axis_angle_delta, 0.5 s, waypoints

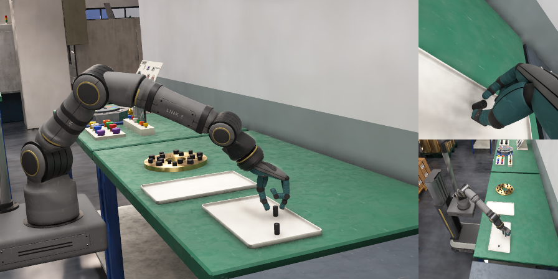R 520 -344 30, 0 0 -100, 94 -33 0, 11, tips 13 22 105, 13 56 106, 5 36 62. Base. Camera -62 -1412 441, 37 91 -20, 92 -38 -5

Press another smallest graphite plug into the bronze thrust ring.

position: 0.0 -0.2 0.0; gripper: 0.1; thumb: 0.0 0.8 0.0; index: 0.1 -1.1 0.0; middle: 0.0 0.0 0.0
